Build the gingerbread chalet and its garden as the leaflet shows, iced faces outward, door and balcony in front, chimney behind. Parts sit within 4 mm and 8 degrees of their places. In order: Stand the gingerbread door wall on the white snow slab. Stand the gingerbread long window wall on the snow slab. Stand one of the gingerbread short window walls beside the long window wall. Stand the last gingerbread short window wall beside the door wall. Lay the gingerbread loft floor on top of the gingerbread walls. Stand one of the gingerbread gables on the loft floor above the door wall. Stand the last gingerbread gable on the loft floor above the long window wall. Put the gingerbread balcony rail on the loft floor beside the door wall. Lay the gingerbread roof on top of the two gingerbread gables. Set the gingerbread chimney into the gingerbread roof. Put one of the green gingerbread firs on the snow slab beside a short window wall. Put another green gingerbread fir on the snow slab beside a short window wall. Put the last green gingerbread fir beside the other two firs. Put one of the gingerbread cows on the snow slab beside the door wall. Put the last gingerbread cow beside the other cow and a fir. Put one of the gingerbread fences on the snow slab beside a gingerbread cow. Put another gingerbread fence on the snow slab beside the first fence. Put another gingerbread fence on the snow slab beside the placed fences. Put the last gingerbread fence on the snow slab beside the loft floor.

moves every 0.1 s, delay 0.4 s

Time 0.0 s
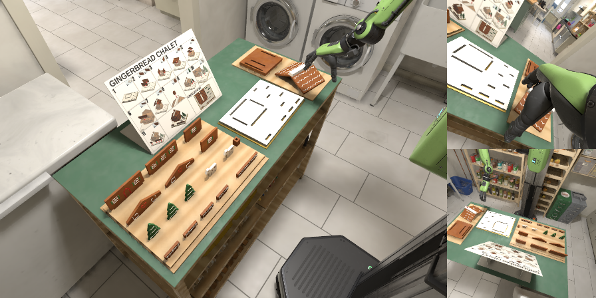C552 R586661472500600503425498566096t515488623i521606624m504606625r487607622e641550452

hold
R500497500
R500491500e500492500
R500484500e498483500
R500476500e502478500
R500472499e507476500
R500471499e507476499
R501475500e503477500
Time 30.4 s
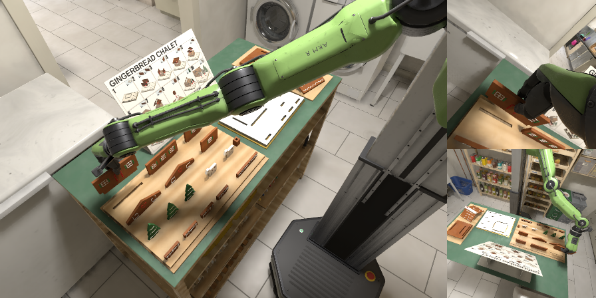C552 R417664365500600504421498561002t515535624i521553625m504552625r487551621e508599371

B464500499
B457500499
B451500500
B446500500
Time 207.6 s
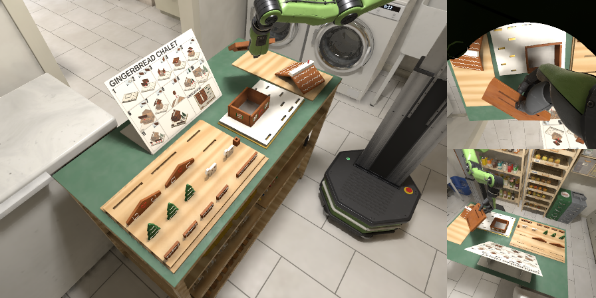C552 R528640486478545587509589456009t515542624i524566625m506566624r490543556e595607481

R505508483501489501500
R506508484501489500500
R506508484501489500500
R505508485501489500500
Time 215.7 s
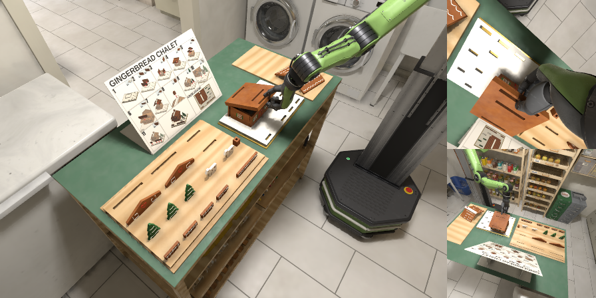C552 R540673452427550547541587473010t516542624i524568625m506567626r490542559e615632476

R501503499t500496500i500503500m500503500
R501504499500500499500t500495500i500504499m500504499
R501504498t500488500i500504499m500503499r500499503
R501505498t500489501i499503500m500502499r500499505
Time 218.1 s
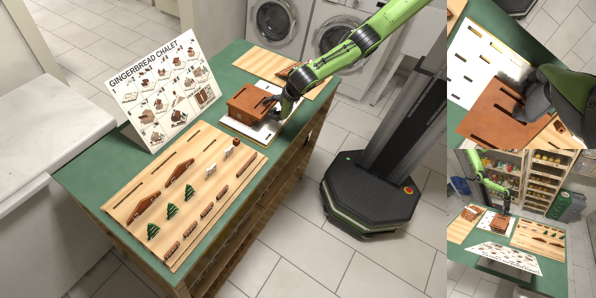C552 R541685451430554547545584471029t515526624i524570626m506571625r490540566e616632473

hold
R500500499
R500500499500500500500
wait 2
R504500496500500499500t500497500i500503500m500502500
R508500493499500499500
R510500492499500499500
R511500493
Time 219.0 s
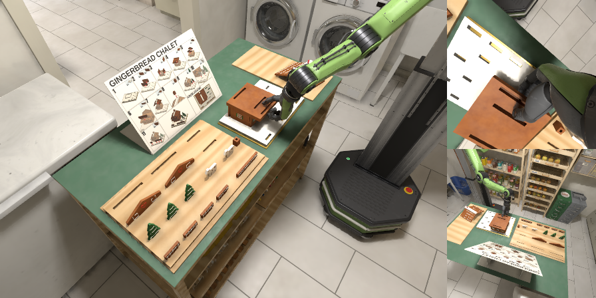C552 R541685451430554547545584471026t515526624i523567626m506568625r490540566e616632473

R511498494499500499500
R509495494
R507491495
R506489496
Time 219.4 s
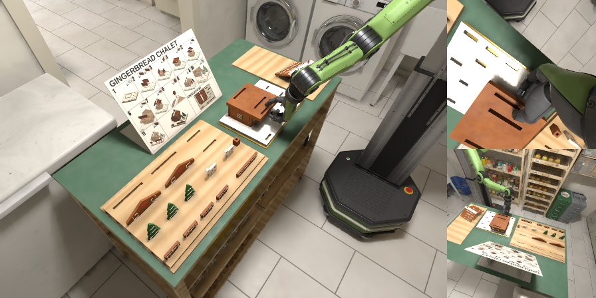C552 R544685448431555547546583470031t515524624i524570626m506570625r490540566e617633472

R504488497
R503488498
R501487499
R501487500
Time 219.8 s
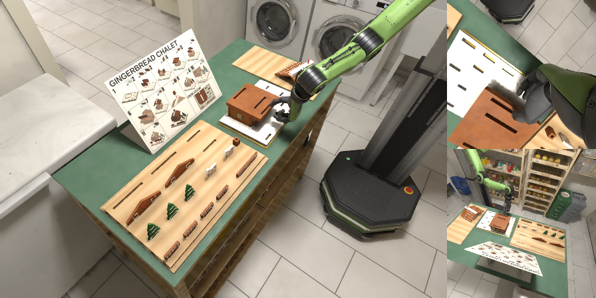C552 R548682445431556546547583469031t515524624i524570626m506570625r490540566e619635472

R500487500501500500500
R499487501
R499487501500500501500
R499488502500500501500
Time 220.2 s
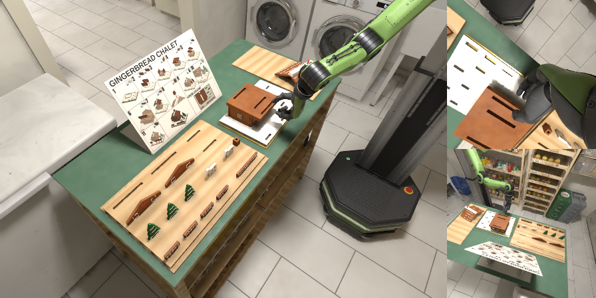C552 R549677445431556546547583469031t515524624i524570626m506570625r490540566e619635472

R499489503
R497489502501500501500
R498493501
hold
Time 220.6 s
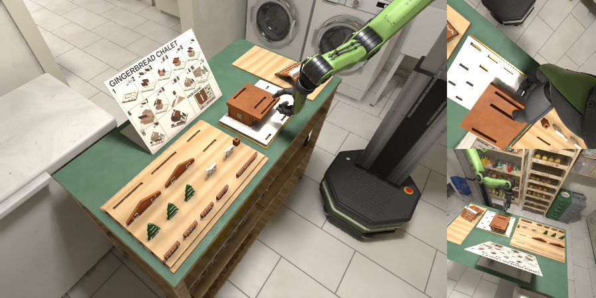C552 R549672445430555546546584470031t515524624i524570626m506570625r490540566e618634472

hold
hold
R499499502498507502500t500496500i500504500m500504500
R497498503495513505500
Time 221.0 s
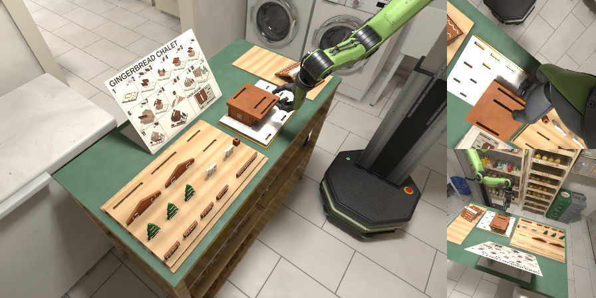C552 R548668445430554547545584471031t515524624i524570626m506570625r490540566e617634473

R496498503494516506500
R496499503494516506500
R496499503494516506500m500501500
R496500503494515506500
R496500503494515506500
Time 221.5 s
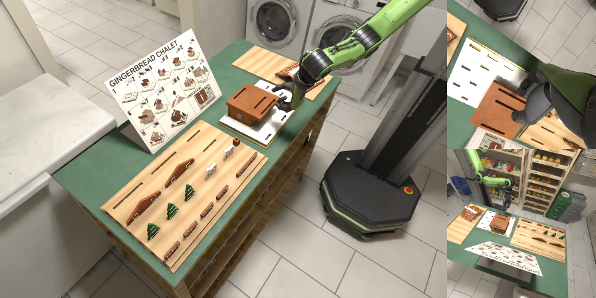C552 R548668446434553553537585462038t515520624i524574626m506573625r490540566e617633473

R497499503494516506500
R497499503494516506500
R497499503494515506500
R496499503494515506500
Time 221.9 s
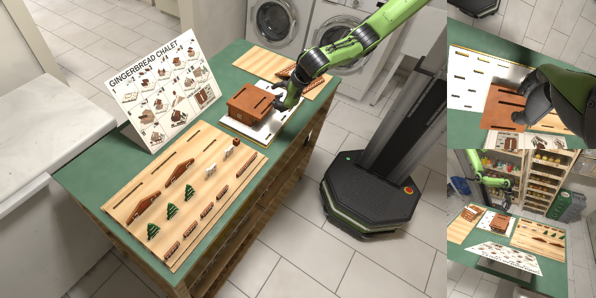C552 R546668447443553563519583448039t515520624i524574626m506574625r490540566e615632474

R496499503493515506500
R496498503493516506500
R496498504494515506500
R496499504494515506500
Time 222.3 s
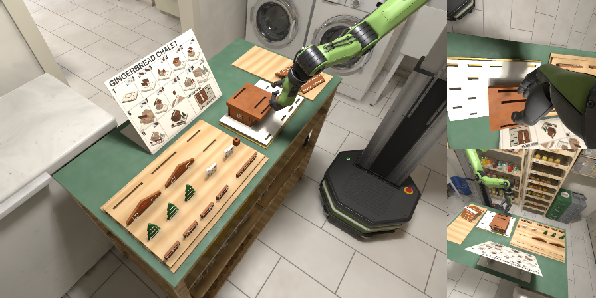C552 R545668449454554570498579438039t515520624i524574626m506574625r490540566e614631475

R496500504493515506500
R495499504493516506500
R495499504493516506500
R496499503493515506500
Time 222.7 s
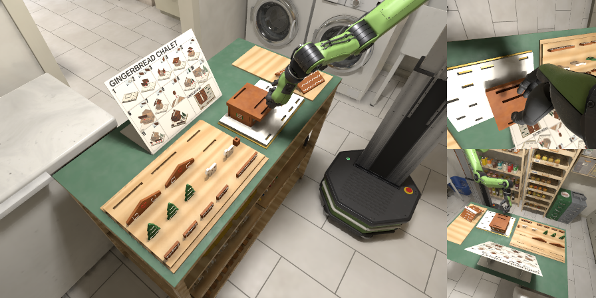C552 R543667450466558574477571434039t515520624i524574626m506574625r490540566e613630477

R496499504494515505500
R495499504494515505500
R495499504493515506500
R495499504493515506500
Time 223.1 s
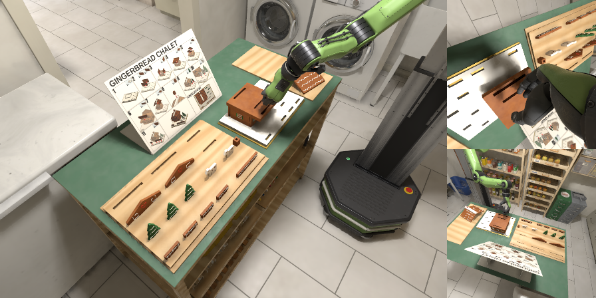C552 R541667451478563574455561435039t515520624i524574626m506574625r490540566e612630478

R495499504493515506500
R495499505493516506500
R495500505493516506500
R495500505493515505500
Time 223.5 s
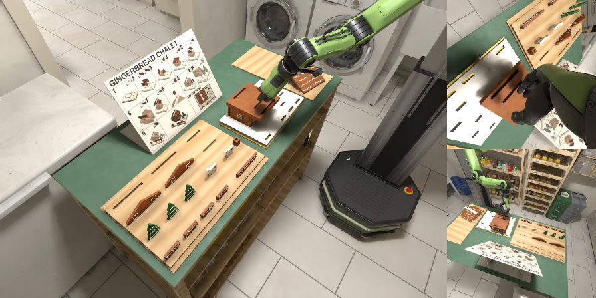C552 R539667452489569572436551442039t515520624i524574626m506574625r490540566e611629480

R496500505494515505500
R495499505493515506500
R495499505493515506500
R495499505493515506500
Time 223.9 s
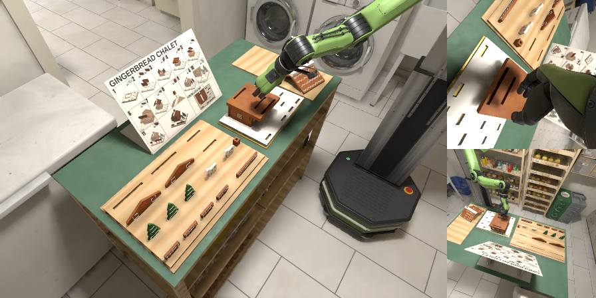C552 R537667454499576565420539454039t515520624i524574626m506574625r490540566e610628482

R496500505493515506500
R496500505493515506500
R496499505493515505500
R495499505493515505500
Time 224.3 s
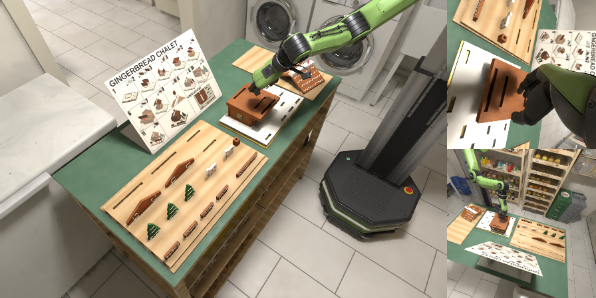C552 R534667455507582557409528470039t515520624i524574626m506574625r490540566e609627484

R495500505493515506500
R495500505493515506500
R495500505493516506500
R495500505493516506500
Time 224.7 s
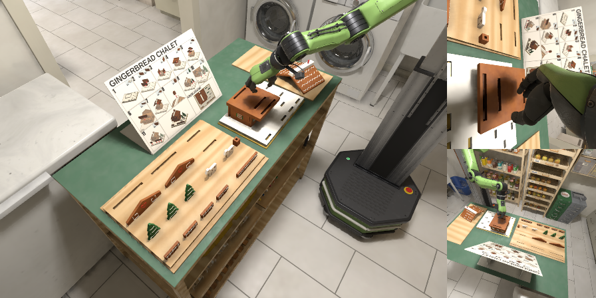C552 R532667457511588546402518489039t515520624i524574626m506574625r490540566e608626486

R496500506493515506500
R496500506493515506500
R496500505493515506500
R496500505493515506500
